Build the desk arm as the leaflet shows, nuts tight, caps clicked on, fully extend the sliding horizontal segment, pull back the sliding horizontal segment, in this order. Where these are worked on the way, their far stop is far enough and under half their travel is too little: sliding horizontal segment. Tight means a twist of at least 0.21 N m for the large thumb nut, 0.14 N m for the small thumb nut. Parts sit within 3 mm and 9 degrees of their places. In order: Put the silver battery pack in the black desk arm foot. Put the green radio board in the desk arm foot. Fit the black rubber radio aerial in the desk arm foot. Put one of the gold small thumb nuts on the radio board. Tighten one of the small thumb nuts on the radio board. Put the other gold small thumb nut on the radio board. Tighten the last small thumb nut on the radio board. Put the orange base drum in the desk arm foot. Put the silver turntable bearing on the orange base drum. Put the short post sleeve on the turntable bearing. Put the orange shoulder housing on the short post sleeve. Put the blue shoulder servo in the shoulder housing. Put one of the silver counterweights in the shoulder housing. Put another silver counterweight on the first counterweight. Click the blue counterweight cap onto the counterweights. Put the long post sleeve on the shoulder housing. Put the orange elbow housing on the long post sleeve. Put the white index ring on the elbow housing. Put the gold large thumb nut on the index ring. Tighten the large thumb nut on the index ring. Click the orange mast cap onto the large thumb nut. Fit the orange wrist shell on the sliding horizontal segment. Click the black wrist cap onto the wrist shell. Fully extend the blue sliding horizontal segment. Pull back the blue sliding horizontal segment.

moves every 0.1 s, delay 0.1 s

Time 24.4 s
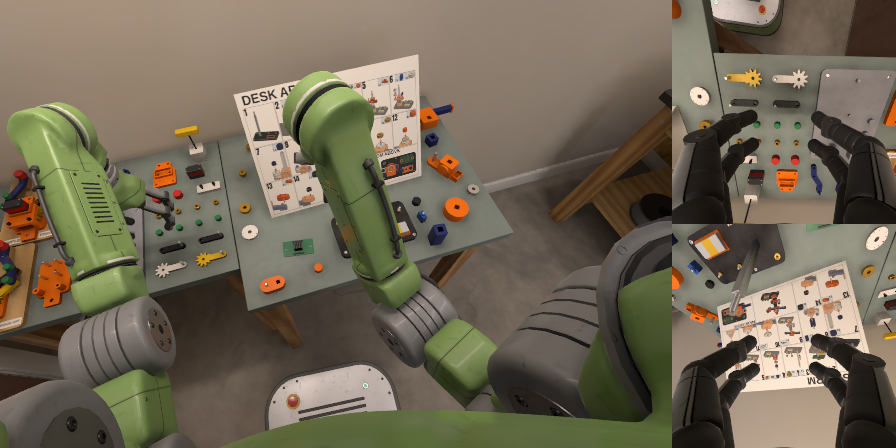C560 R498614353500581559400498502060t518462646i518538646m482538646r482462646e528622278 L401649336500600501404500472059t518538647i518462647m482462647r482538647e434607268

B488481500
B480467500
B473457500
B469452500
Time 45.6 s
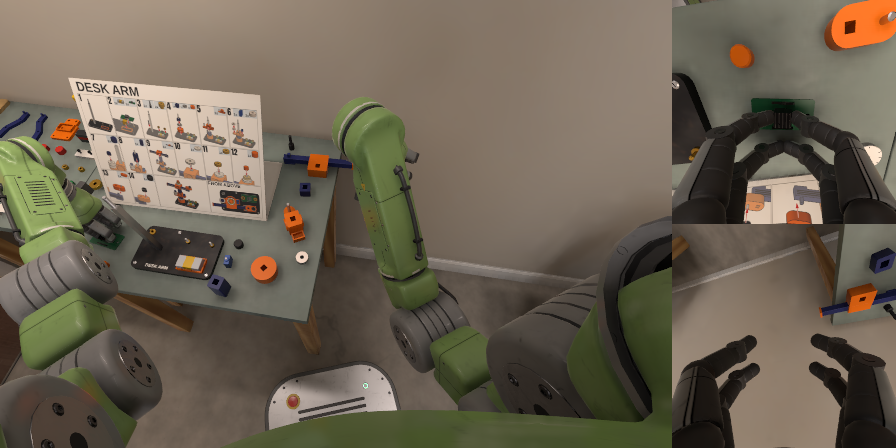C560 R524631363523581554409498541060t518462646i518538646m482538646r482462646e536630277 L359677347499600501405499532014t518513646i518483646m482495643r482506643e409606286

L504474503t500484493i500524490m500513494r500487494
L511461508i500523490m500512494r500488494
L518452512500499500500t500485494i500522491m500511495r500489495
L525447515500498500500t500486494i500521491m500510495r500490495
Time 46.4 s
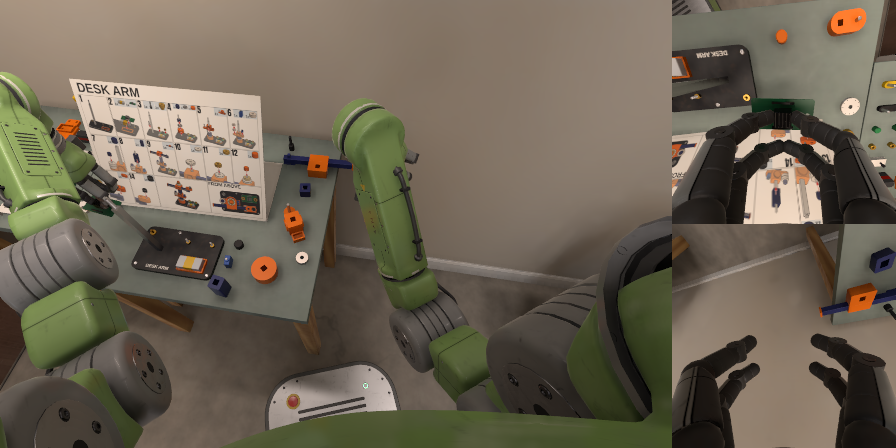C560 R524632363523581554409498541060t518462646i518538646m482538646r482462646e536631277 L374646356499600501404499528014t518513647i518483646m482495643r482506643e417594290

L561483501500496500500r500493497
L563500493500496500500m500507497
L559514488499497499500
L551529482499497499500
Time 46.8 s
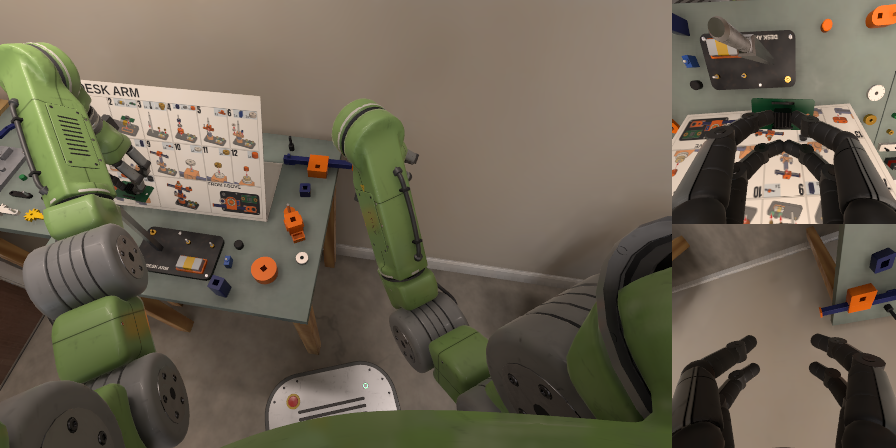C560 R524632363523581554409498541060t518462646i518538646m482538646r482462646e535631277 L398641356498600502403498523014t518513647i518483647m482495643r482506643e430599284

L542539478499497499500
L534545475i500518493
L527544475499498499500t500489495
L519538481m500506497r500494497
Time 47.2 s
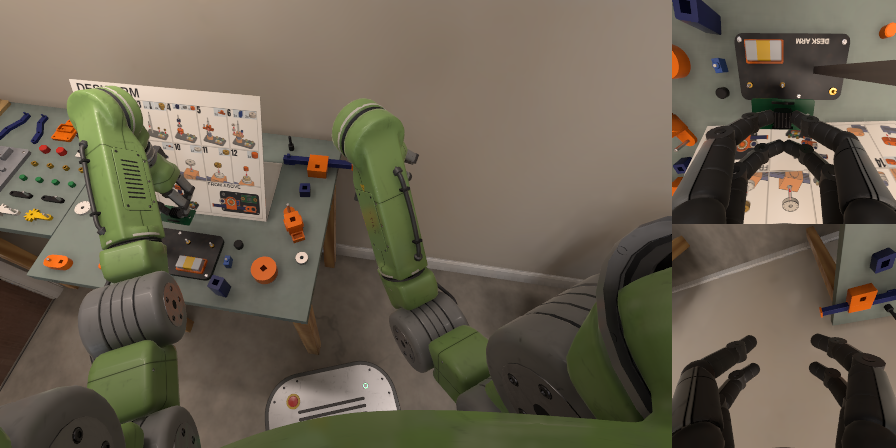C560 R524632363523581554409498541060t518462646i518538646m482538646r482462646e535631277 L414657348499600501402498519014t518513647i518483647m482495643r482506643e438612273

L512529488500499499500
L506516494
L503506498t500488495i500519492m500508496r500492496
hold
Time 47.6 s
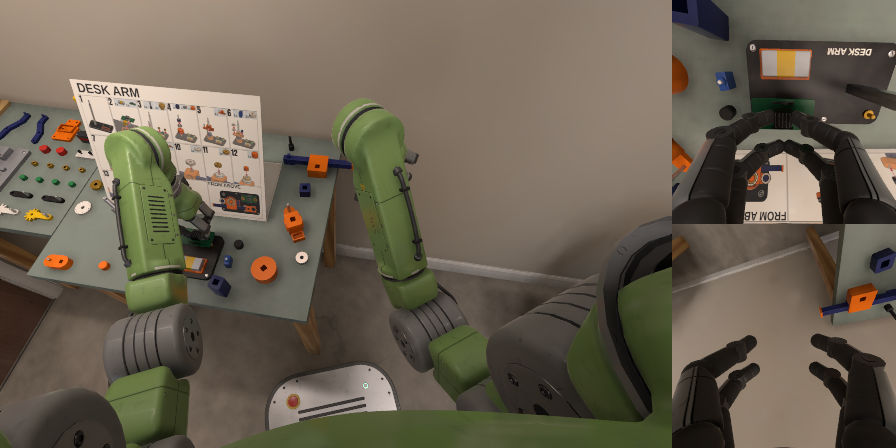C560 R524632363523581554409498541060t518462646i518538646m482538646r482462646e535631277 L418667343499600501402499518015t518514647i518483647m482495643r482506643e440617269

hold
Lt500487495i500520492
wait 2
L500499499
hold
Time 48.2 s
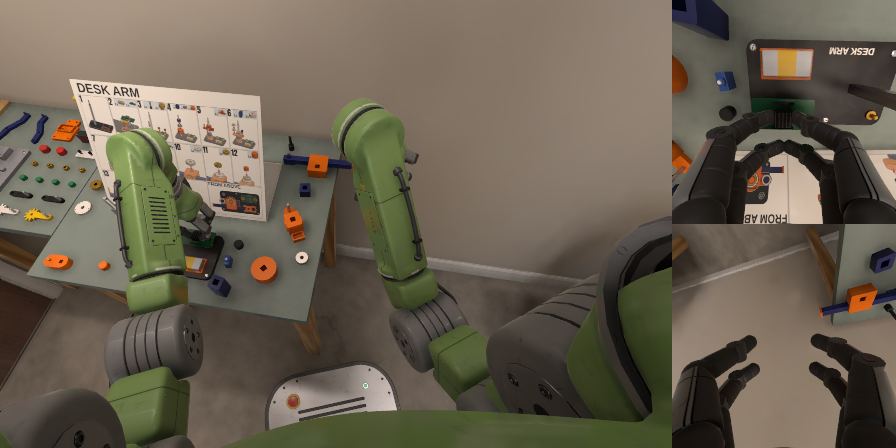C560 R524632363523581554409498541060t518462646i518538646m482538646r482462646e535631277 L418667343499600501402499518014t518514647i518483647m482495643r482506643e440617269

L499499499t500488495i500518493m500507497r500493497
hold
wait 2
L500501499m500506497
L499503498500499501500r500494497
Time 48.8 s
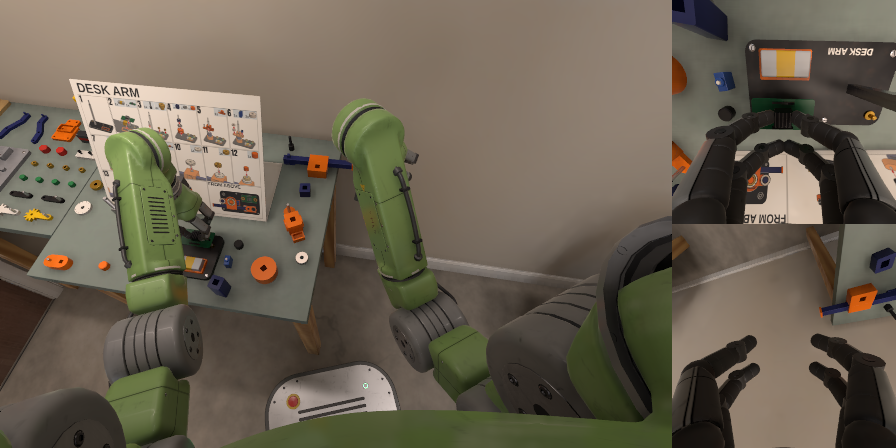C560 R524632363523581554409498541060t518462646i518538646m482538646r482462646e535631277 L418668343499600501402499518015t518514647i518483647m482495643r482506643e439618269

L498504497
Re500501501 L498504497501499501500e501499497
L499504498
L499504499
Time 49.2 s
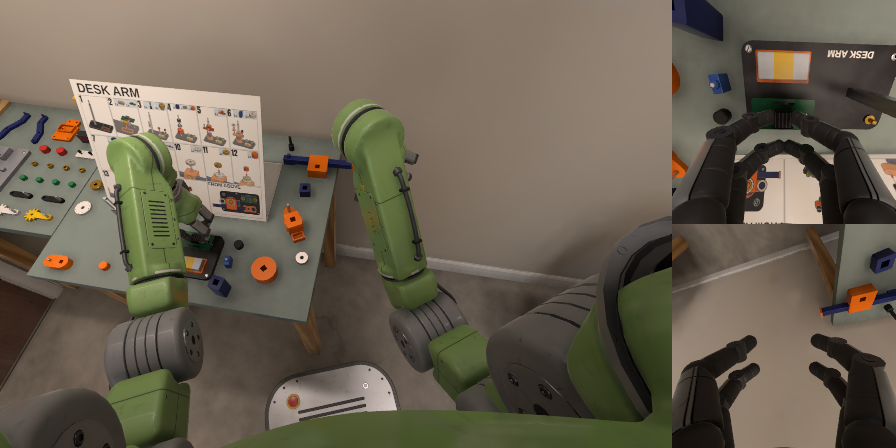C560 R524632363523581554409498541060t518462646i518538646m482538646r482462646e535632277 L417670343498600501401498517014t518514647i518483647m482495643r482506643e440618268

L500505499
L500507499
L500509499i500519492m500508496r500492496
L500500500t500487495i500520492r500491496
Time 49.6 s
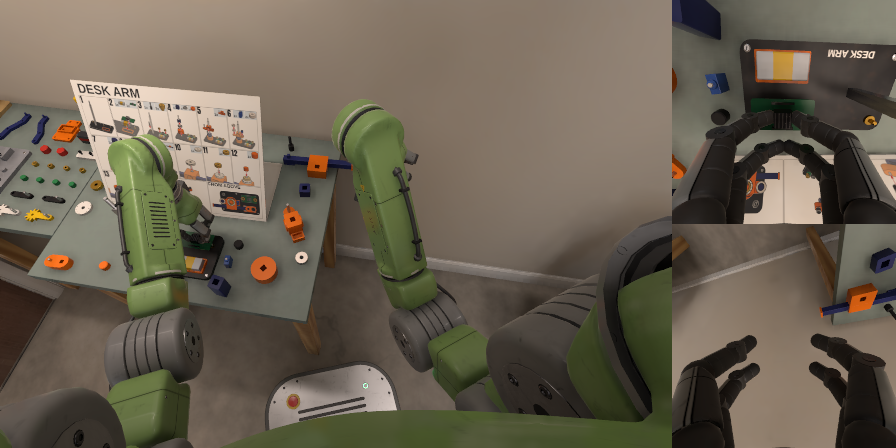C560 R524632363523581554409498541060t518462646i518538646m482538646r482462646e535632278 L416670344498600502401498516014t518513646i518483646m482495643r482506643e439618269

L500499499m500509496
hold
hold
hold
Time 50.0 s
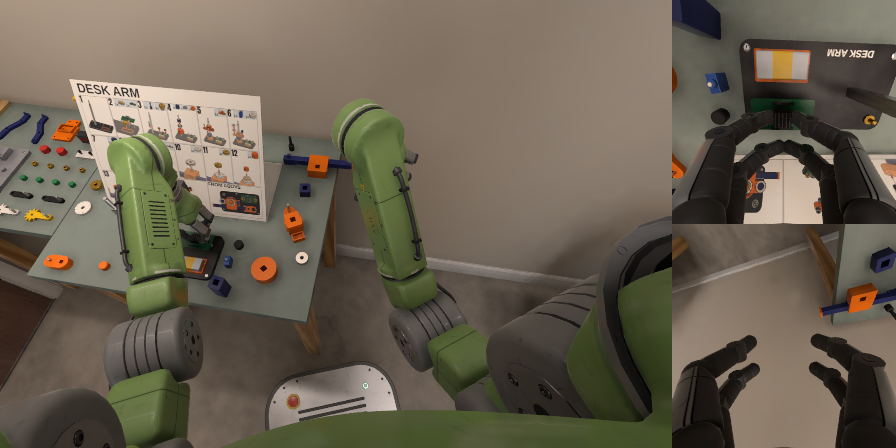C560 R524632363523581554409498541060t518462646i518538646m482538646r482462646e535632277 L417670343498600501401498517014t518513647i518483646m482495643r482506643e440618268

hold
L500501498
L501501498
L502501497
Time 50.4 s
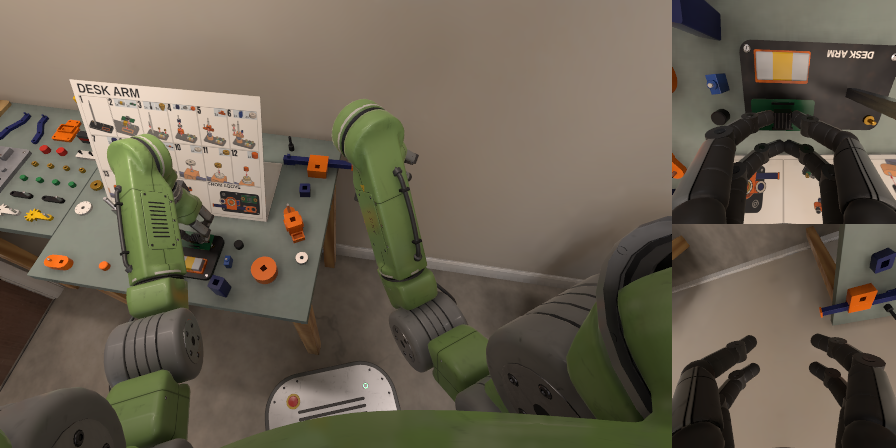C560 R524632363523581554409498541060t518462646i518538646m482538646r482462646e535632278 L417670343498600501401498517014t518513647i518483646m482495643r482506643e440618268

L503501498
L503501499
L501500501t500488495i500519493m500507497r500492497
L499499502
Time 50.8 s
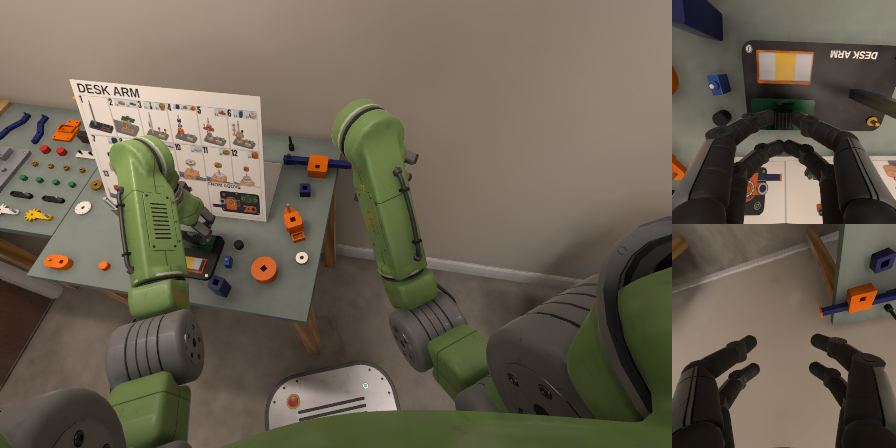C560 R524632363523581554409498541060t518462646i518538646m482538646r482462646e535632278 L418670343498600501401498517014t518514647i518483646m482495643r482506643e440618268

L498499500
L497499498i500518493m500507497r500493497
L498499497t500489495i500517493m500506497r500494497
L499499497i500517494
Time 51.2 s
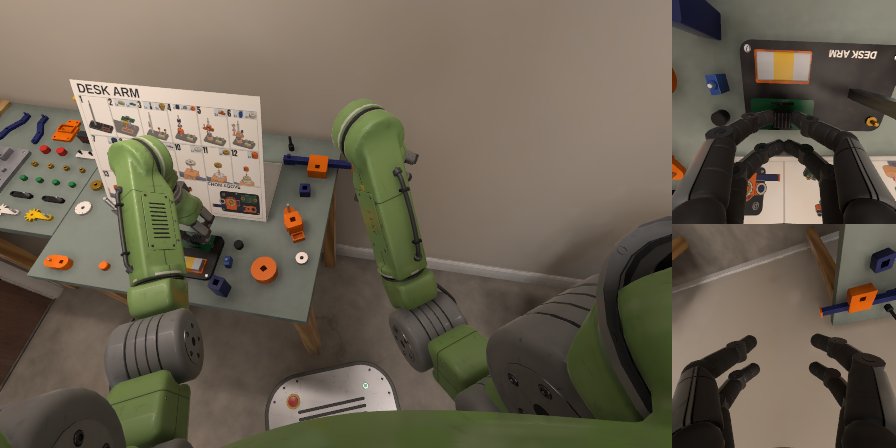C560 R524632363523581554409498541060t518462646i518538646m482538646r482462646e535632277 L417671343498600501401498516015t518513647i518483647m482494643r482506644e439618268

L500500496t500490496m500505498r500495498
L501500496
L502500498
L503500499i500516494
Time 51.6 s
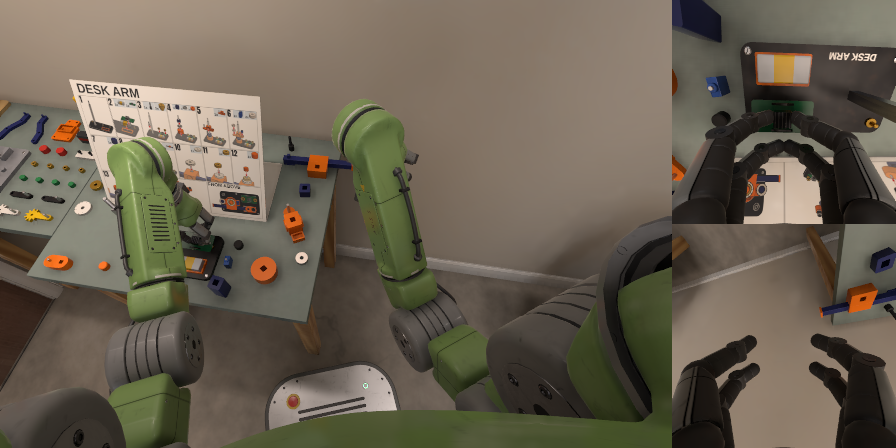C560 R524632363523581554409498541060t518462646i518538646m482538646r482462646e535632277 L417670342498600502401498516015t518513647i518483647m482494644r482507644e440619267

L502500500
L501500500t500490496m500504498r500496498
L500500500
L499500499
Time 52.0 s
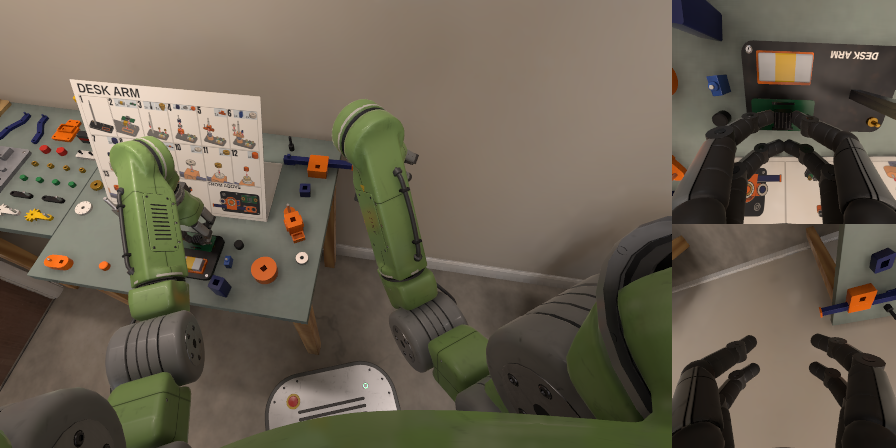C560 R524632363523581554409498541060t518462646i518538646m482538646r482462646e535632277 L418671342498600501401498517015t518514647i518483647m482494644r482507644e440619267

L499501499
L500502499
L500503499
L500503499
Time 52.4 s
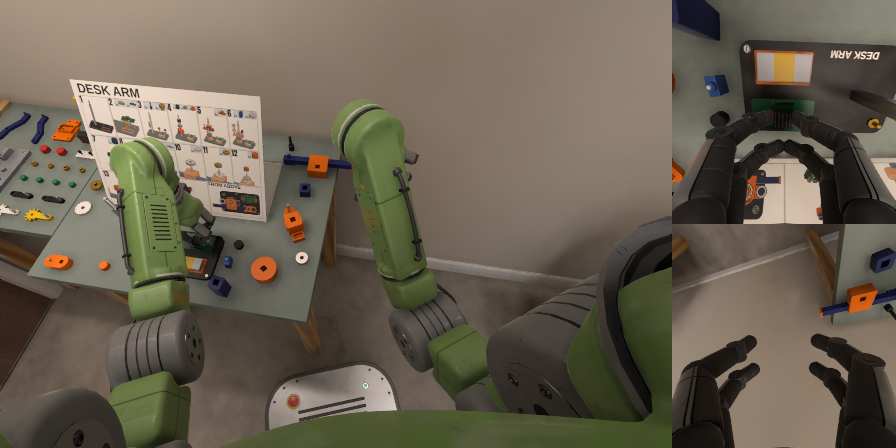C560 R524632363523581554409498541060t518462646i518538646m482538646r482462646e535632277 L417672342498600501401498517015t518514647i518483647m482494643r482507644e440619267

L500504499
L500504499
L500504499
L500504499
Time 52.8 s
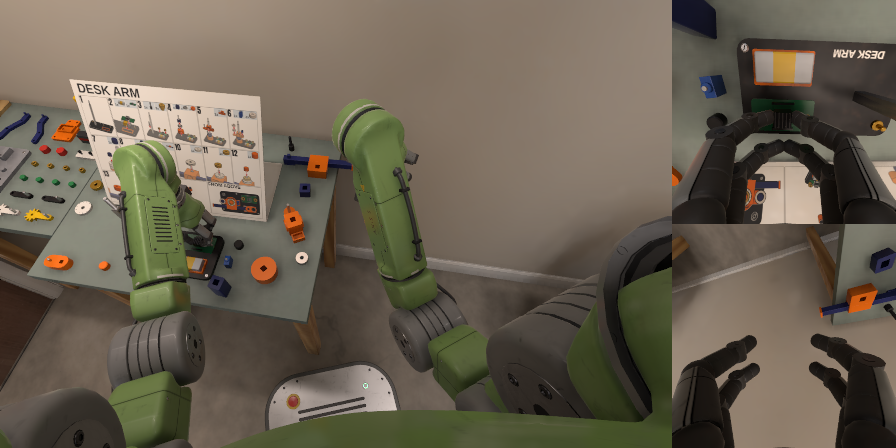C560 R524632363523581554409498541060t518462646i518538646m482538646r482462646e535632278 L417673343498600501401498517015t518513647i518483647m482494643r482507644e440620267

hold
hold
R491504507500498500500t500502500i500498500m500498500r500502500 L500502499t500491496i500514495
R482509516501496500500t500507500i500493500m500493500r500507500 L501500499t500496498i500506498m500502499r500498499
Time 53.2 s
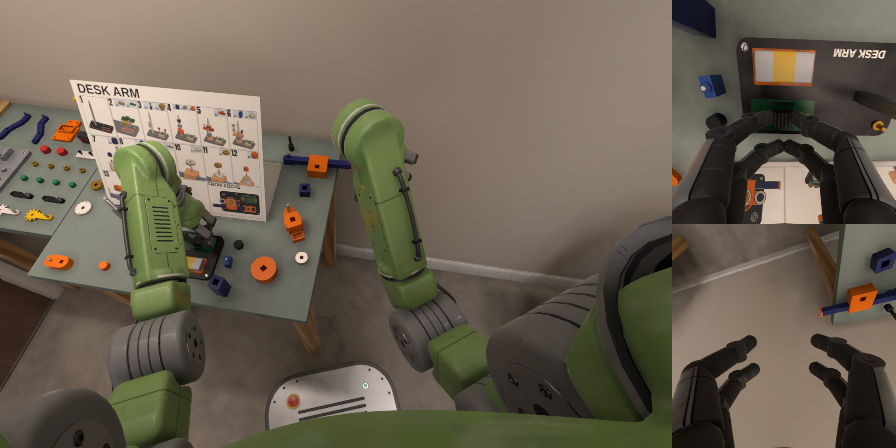C560 R523633364522581554408498540059t518463646i518538646m482538646r482462646e534632279 L417673343498600501401498517015t518514647i518483646m482494643r482507644e439620268

R473514525501493501500t500504500i500496500m500496500r500504500 L501500499t500501500i500499500m500499500r500501500
R466518530502490501500t500509499i500486498m500486498r500514498 L500499499m500499500r500501500
R462520535503487501500t500502500i500498500m500498500r500502500 L500499499500500500500t500501500i500498500m500498500r500502500
R461522537504485501500t500504500i500496500m500496500r500504500 L501496499t500502500i500498500m500498500r500502500
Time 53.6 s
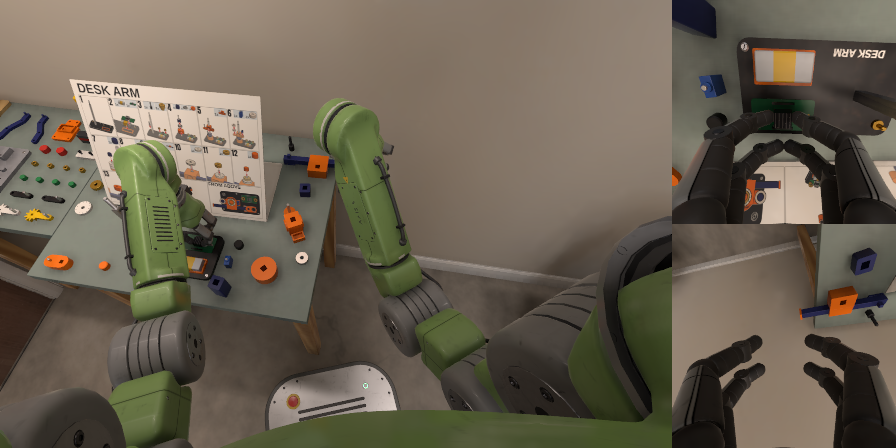C560 R510640376515580558404497529041t518471646i518528646m482528646r482472646e530633285 L417673342498600501401498517018t518515647i518481646m482493644r482508644e440620267

R460522538505483502500t500510498i500486497m500486497r500514497 L501486499t500505500i500496500m500495500r500505500
R460522538506482502500t500501501i500499501m500499501r500501501 L499473500t500507500i500492500m500488502r500511502
R459522539507482501500t500506499i500492499m500492499r500508499 L492461503i500495500m500488502r500511502
R459523539508482501500t500496501i500506502m500506502r500494502 L484454507501500500500i500499500m500491502r500509502
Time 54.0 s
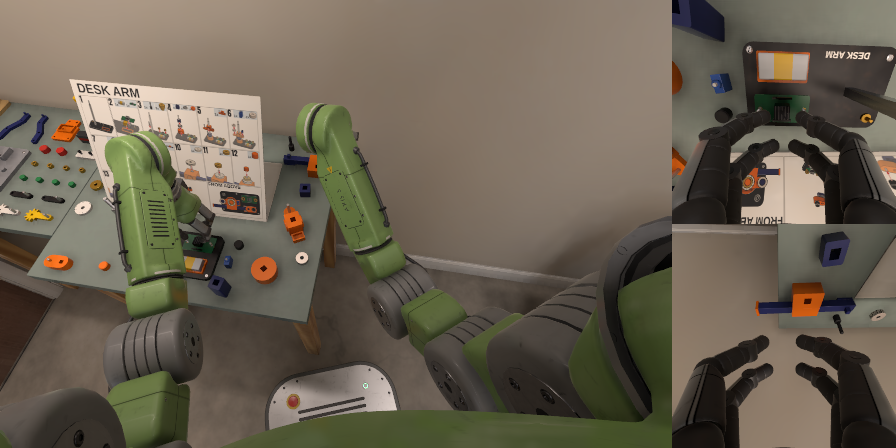C560 R494649393500576565400496506031t518476646i518523646m482523646r482477646e526633291 L416664343498600502401498517031t518522647i518475647m482483645r482517645e439616269

R458523539508482501500 L474451513502500499500i500502500m500495501
R459523538508484500500 L466452517503500499500m500497501r500503501
R462522537508486500500t500499500 L459454519503500499500
R465521534507488500500r500499500 L455457517504500499500
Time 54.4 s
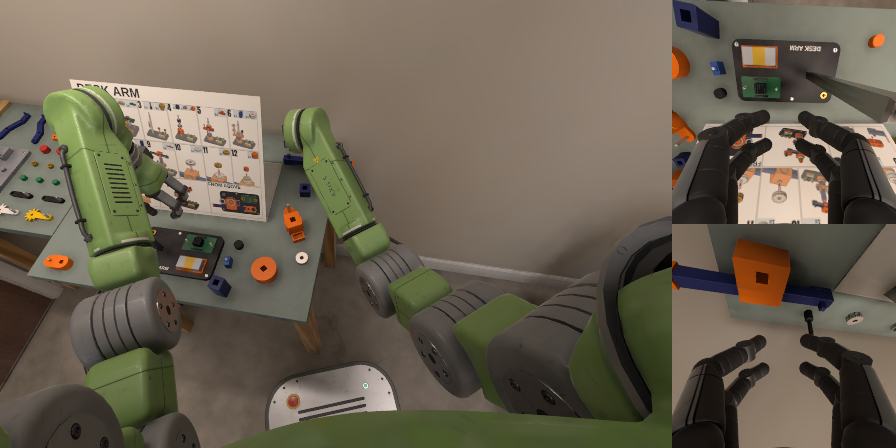C560 R477659409486570570401497484038t518473646i518527647m482527647r482473647e521629299 L403645350499600505401499516030t518523647i518477646m482478646r482522647e432604277

R472516527505491501500 L449464511505500499500
R479511518504494501500 L445473503505500500500
R489505509 L442484495505500500500
R496501502 L441492489505500500500e469491501
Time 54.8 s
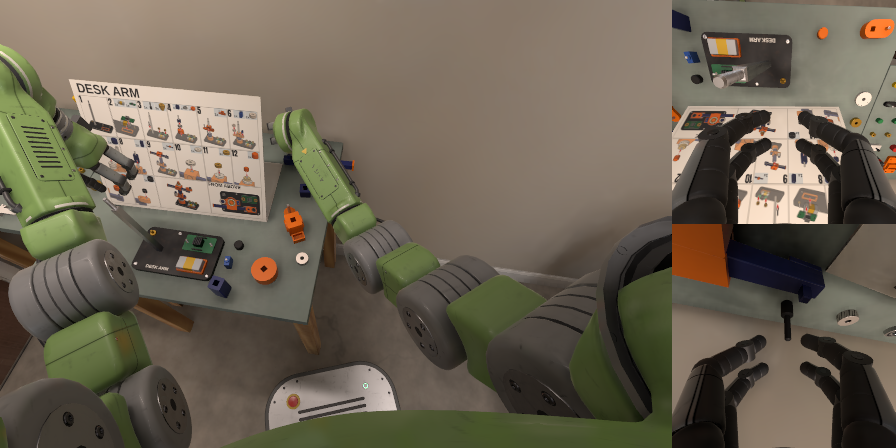C560 R468664417480566572403498475038t518473646i518527647m482527647r482473647e518624305 L381633352501599511401499517030t518523647i518477646m482478646r482522647e420595282

L442498486505500500500e469492498
L446499486504500500500
L456500488
L467499491502500501500
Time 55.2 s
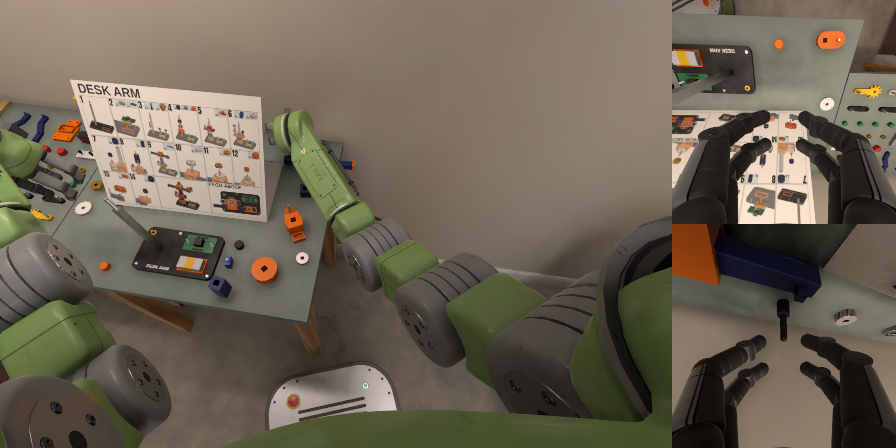C560 R467665418480566572403498475038t518473646i518527647m482527647r482473647e518624306 L359633348503599516401500517030t518523647i518477646m482478646r482523647e408591282

L482499495
hold
hold
hold
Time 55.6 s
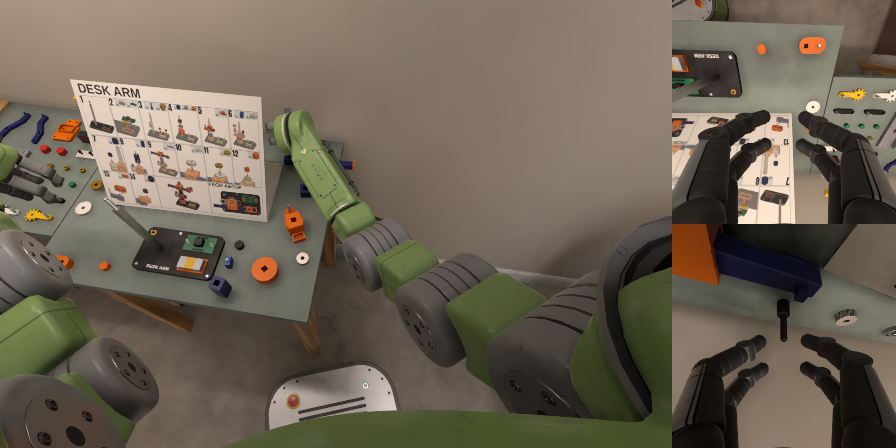C560 R468665418480566572403498475038t518473646i518527647m482527647r482473647e518624306 L354633346502599517401499517030t518523647i518477646m482478646r482523647e405591281

hold
hold
L502500499
hold
L503499499
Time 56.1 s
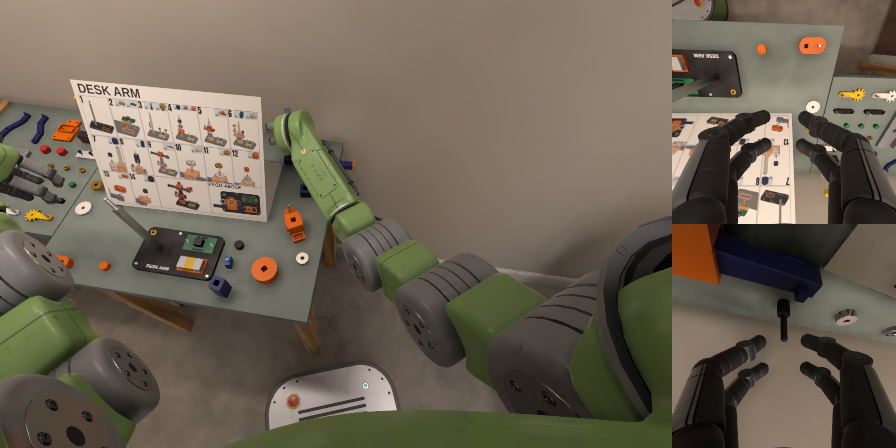C560 R467665418480566572403498475038t518473646i518527647m482527647r482473647e518624306 L354633346502599517401499517030t518523647i518477646m482478646r482523647e406591281

hold
hold
R501510499
R500520499
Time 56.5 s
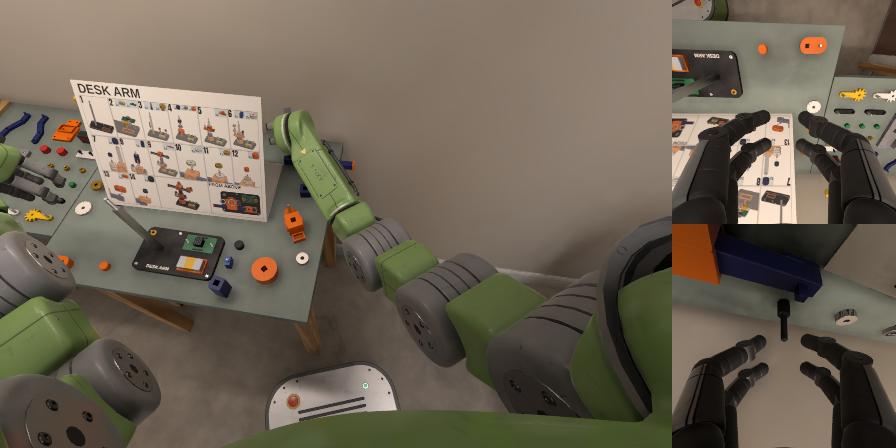C560 R467665418480566572403498475038t518473646i518527647m482527647r482473647e518624306 L354633347502599517401499517030t518523647i518477646m482478646r482523647e406591281

R500525499501500500500
R500521499
R501513498
hold
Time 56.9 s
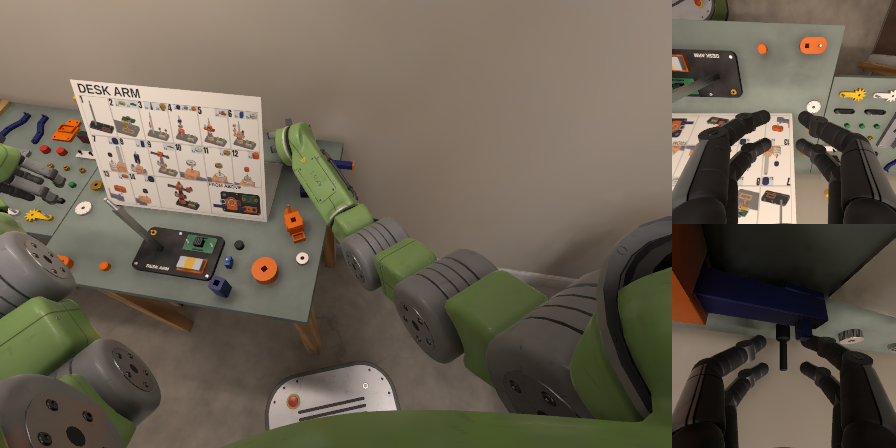C560 R467675418480566573403498475038t518473646i518527647m482527647r482473647e517624306 L354633347502599517401499517030t518523647i518477646m482478646r482523647e406591281

hold
hold
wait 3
Rt500504500i500495500m500495500r500506500
R502499499
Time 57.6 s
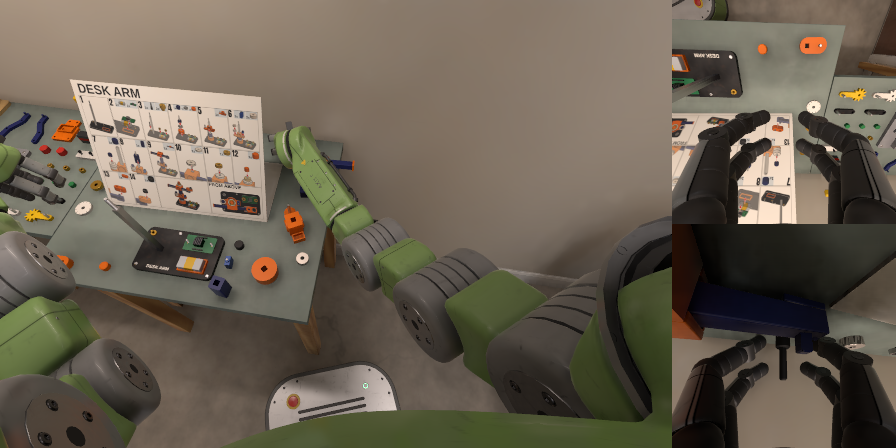C560 R467675418480565573403498475036t518474646i518526647m482526647r482474647e517624306 L354633347502599517401499517030t518523647i518477646m482478646r482523647e406591281

Rt500504501i500494500m500494500r500506500
Rt500504501i500494500m500494500r500506500
Rt500505500i500494500m500494500r500506500
Rt500506500i500494500m500494500r500506500
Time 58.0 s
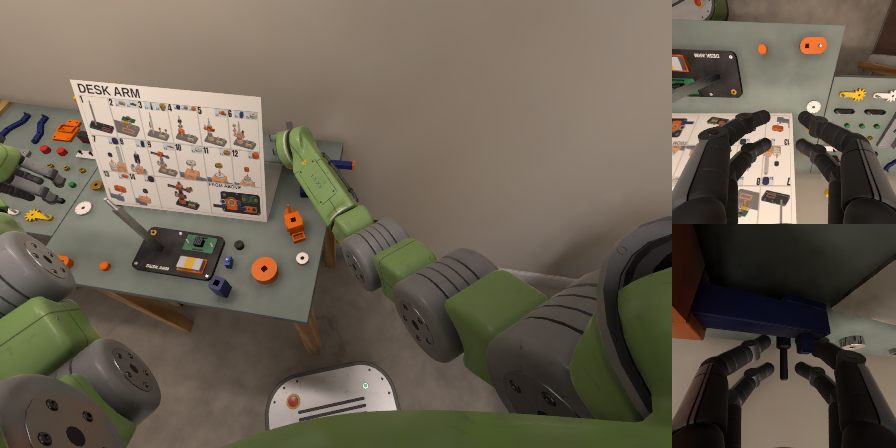C560 R467675418480565573403498475023t518480647i518519647m482519647r482482647e517624306 L354633347502599517401499517030t518523647i518477646m482478646r482523647e406591281

Rt500506500i500494500m500494500r500506500
Rt500506500i500494500m500494500r500506500
Rt500506500i500494500m500494500r500506500
Rt500501499i500499499m500494499r500506499
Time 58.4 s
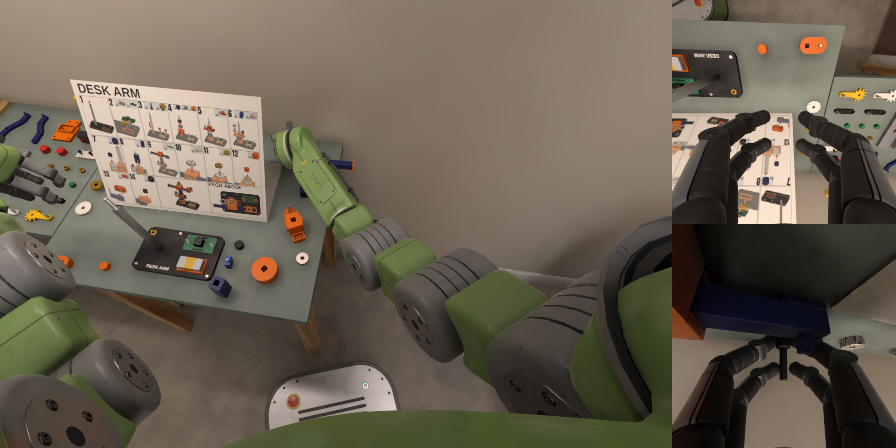C560 R467675418480565573403498475012t518486648i518514648m482512647r482489647e517624306 L354633347502599517401499517030t518523647i518477646m482478646r482523647e406591281

Rm500494500r500506500
Rm500495500r500505500
Rt500506499i500492498m500496498r500505498
Rt500514495i500481492m500485491r500515491
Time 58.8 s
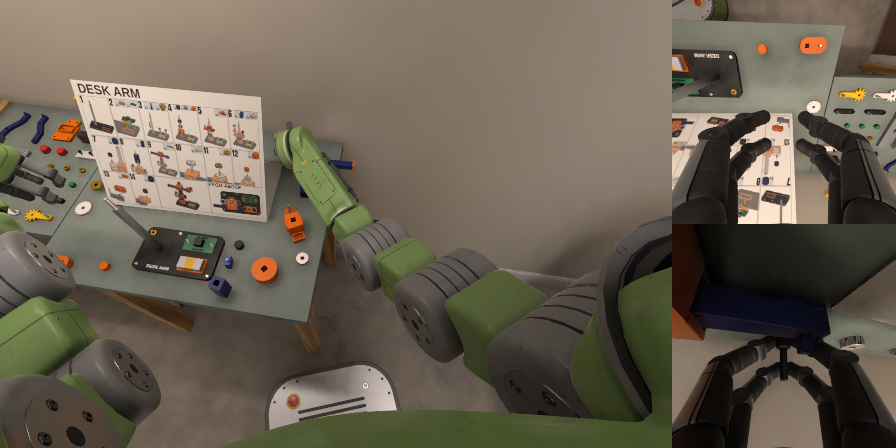C560 R467675418480565573403498475012t518486647i518514647m482507647r482494647e517624306 L354633347502599517401499517030t518523647i518477646m482478646r482523647e406591281

Rt500520491i500472486m500476485r500524485
Rt500521489i500470484m500474484r500525484
Ri500470484
Rr500525485
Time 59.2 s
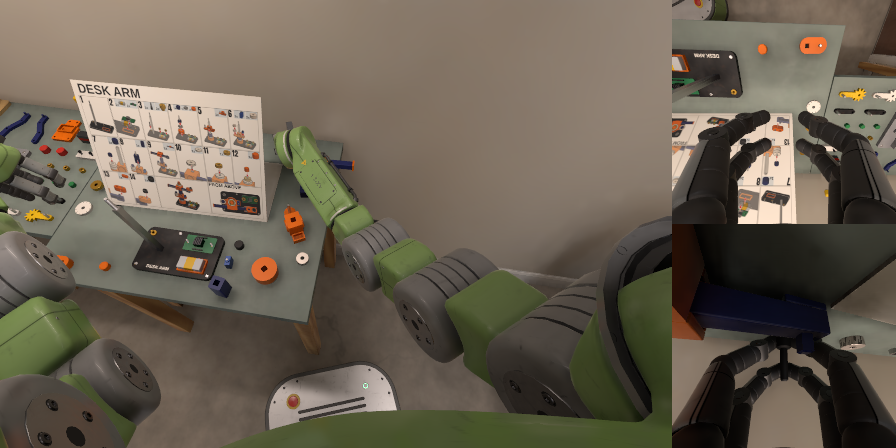C560 R467675418480565573403498475009t518488646i518513647m482505645r482495645e517624306 L354633347502599517401499517030t518523647i518477646m482478646r482523647e406591281

hold
R502494497t500520490
R504485492t500517492i500473487m500478488r500522488
R509476482500501500500t500511495i500481492m500486493r500513493
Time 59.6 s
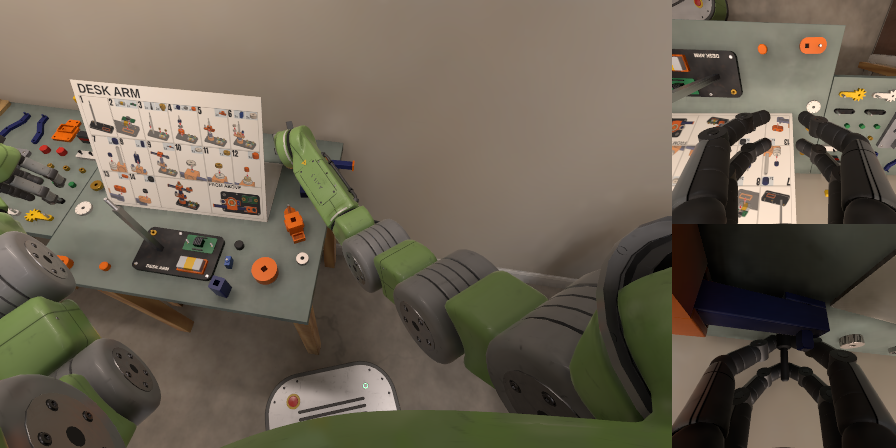C560 R468672417480565573403498475009t518488646i518513647m482505645r482495645e518625304 L354633346502599517401499517030t518523647i518477646m482478646r482523647e406591281

R514470471500502500500t500510496i500483493m500488494r500512494
R518467462500503500500t500512495i500480491m500485492r500515492
R520465458500503500500t500515493i500477489m500482490r500518490
R520463457500504500500t500517492i500475488m500480489r500521489
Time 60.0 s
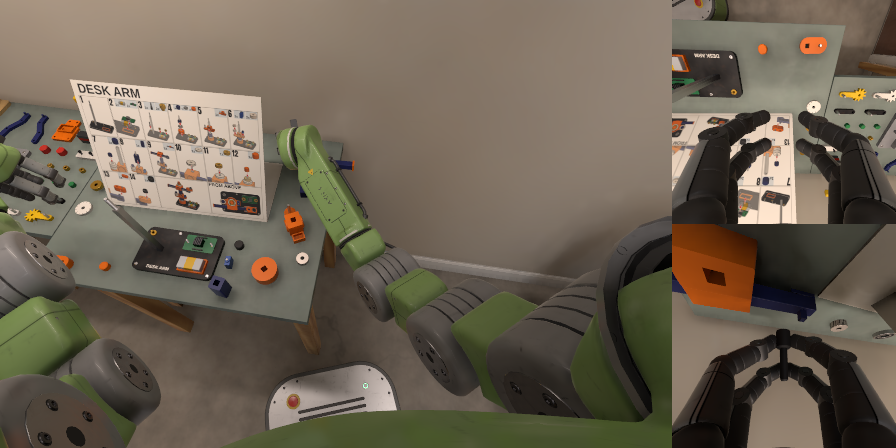C560 R474659403482565574402498478009t518488646i518513647m482506645r482495645e524633292 L354633347502599517401499517030t518523647i518477646m482478646r482523647e405591282

R520460459499505500500t500519491i500472486m500477487r500523487
R518458461499505500500t500521490i500470484m500475485r500525485
R516456464500505500500
R516454466500505500500
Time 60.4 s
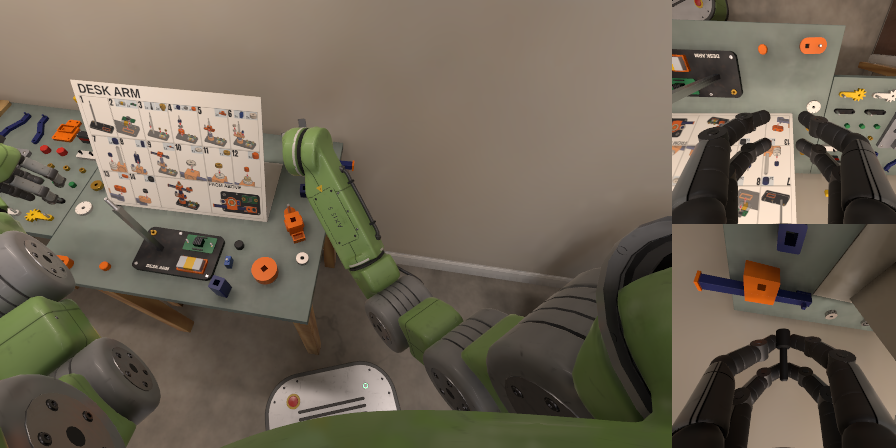C560 R481642387486565575401497484008t518488646i518512646m482505645r482495645e528636284 L354633347502599517401499517030t518523647i518477646m482478646r482523647e405591282

R516452467499505499500
R515453469499504499500
R514455472499503500500
R512460477499503500500
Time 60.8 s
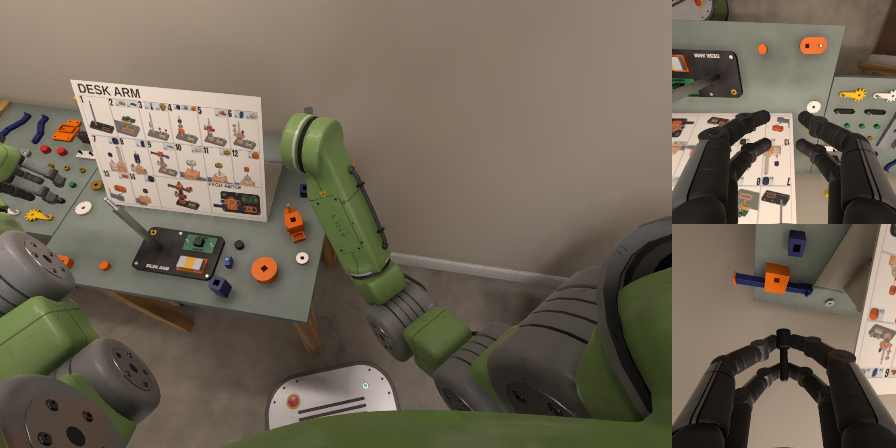C560 R487624375490565575401498489007t518488646i518512646m482505645r482495645e527634282 L354633347502599517401499517030t518523647i518477646m482478646r482523647e405591282

R510467481
R507479487
R504490493500501500500
Rt500517492i500474487m500478488r500522488
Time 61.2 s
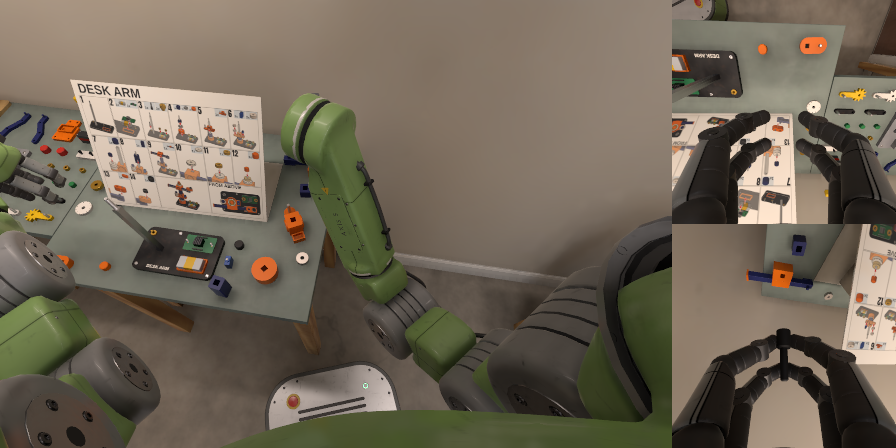C560 R490614369491565575400497491007t518489646i518512646m482505645r482495645e526631282 L354633347502599517401499517030t518523647i518477646m482478646r482523647e405591282

Rt500511495i500482492m500486493r500514493
Rt500509496i500486494m500490495r500510495
B500502500
Rm500489495r500511495 B500507498
B499515496
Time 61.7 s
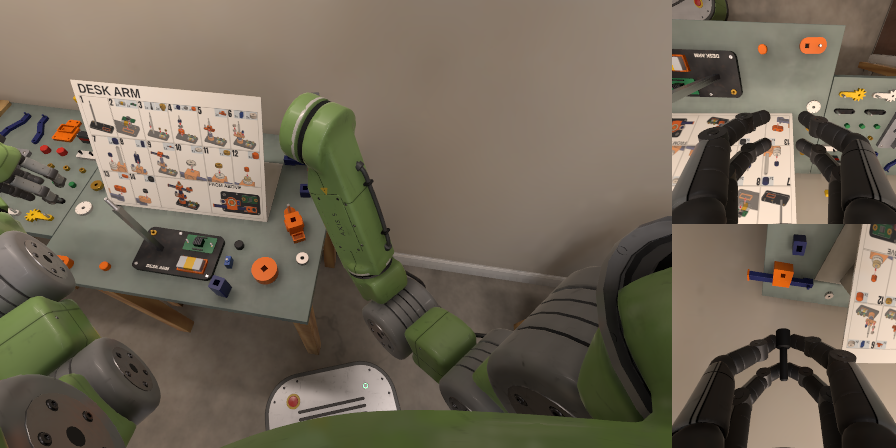C560 R490614369492565575400497491009t518488647i518512647m482506645r482495646e525630282 L354633347501599517401499517030t518523647i518477646m482478646r482523647e404591282

B499524494
B499533492
B499540490
B498547488
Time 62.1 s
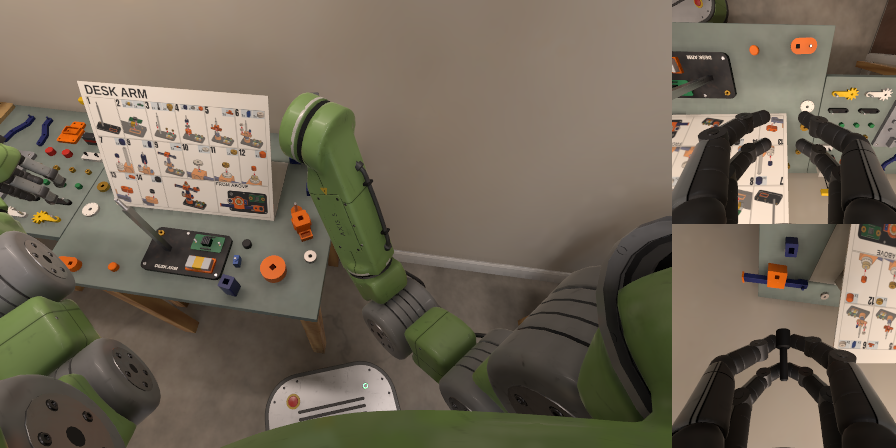C560 R489614369492565575400497491009t518488647i518512647m482506645r482495646e522630282 L354633347501599517401498517030t518523647i518477646m482478646r482523647e402591281

B498552487
B498557485
B498559485
B498562484
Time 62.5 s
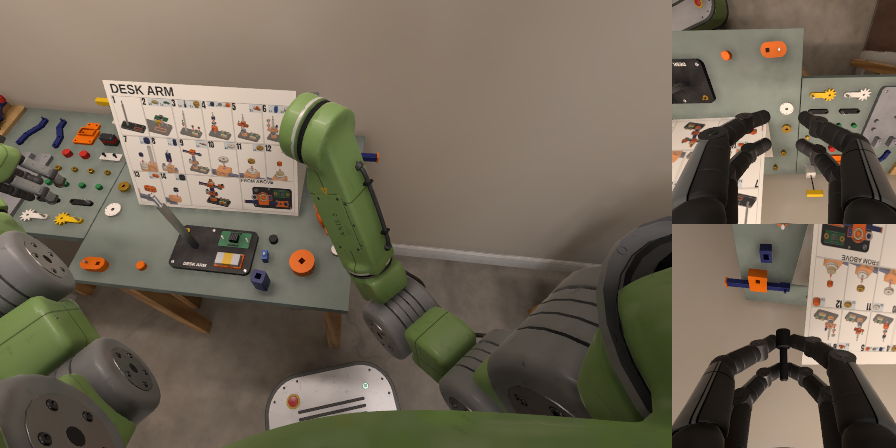C560 R490614369492565575400497491009t518488647i518512647m482506645r482495646e523630281 L354633347501599517401499517030t518523647i518477646m482478646r482523647e402591282

B498563484
B498563484
B498562485
B498560485
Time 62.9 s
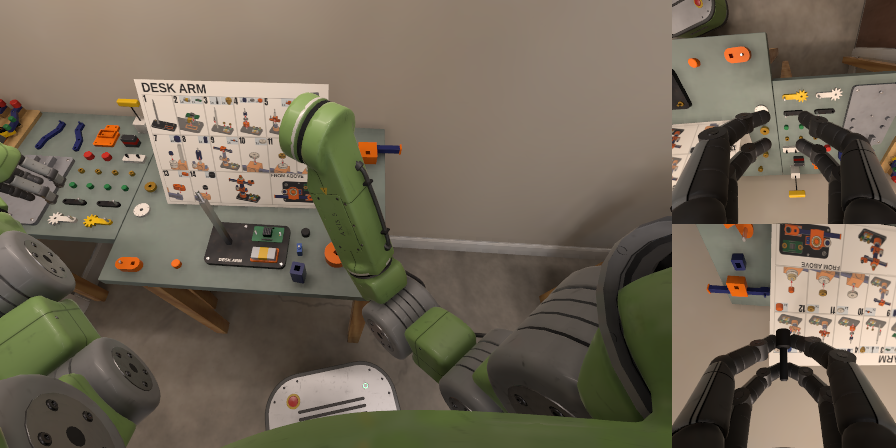C560 R490614369492565575400498491009t518488647i518512647m482506645r482495646e523630282 L354634347502599517401499517030t518523647i518477646m482478646r482523647e403591282

B498556485
B499551487
B499545489
B499538490
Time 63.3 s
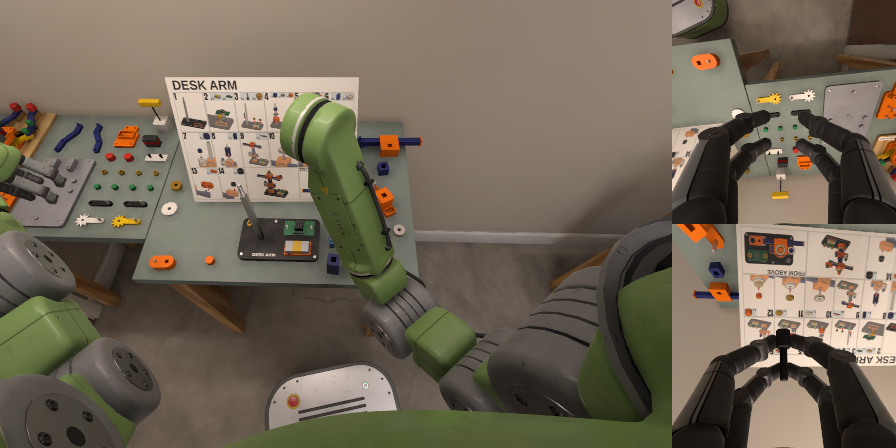C560 R490614369492565575400498491009t518488647i518512647m482506645r482495646e525631282 L355634347502599517401499517030t518523647i518477646m482478646r482523647e404591282

B499531492
B499523494
B499515496
B500507498
